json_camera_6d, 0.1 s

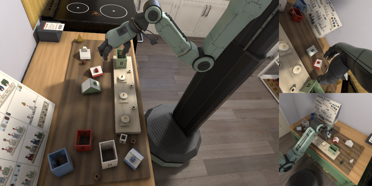R -119 -186 783, -30 35 89, -88 25 -40, 76, tips 20 8 149, 31 103 150, 9 103 150, -13 48 79. Base. Camera 695, 15 -61 -78
{"arm": {"position": [-0.119, -0.186, 0.783], "rotation": [0.363, 0.901, -0.238, -0.883, 0.251, -0.396], "gripper": 0.076, "thumb": [0.020, 0.008, 0.149], "index": [0.031, 0.103, 0.150], "middle": [0.009, 0.103, 0.150], "ring": [-0.013, 0.048, 0.079]}, "base": [0.000, 0.000, 0.000]}

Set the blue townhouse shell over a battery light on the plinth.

{"arm": {"position": [-0.131, -0.152, 0.756], "rotation": [0.476, 0.863, -0.171, -0.806, 0.350, -0.477], "gripper": 0.076, "thumb": [0.019, 0.008, 0.149], "index": [0.031, 0.103, 0.150], "middle": [0.009, 0.103, 0.150], "ring": [-0.013, 0.049, 0.079]}, "base": [0.000, 0.000, 0.000]}
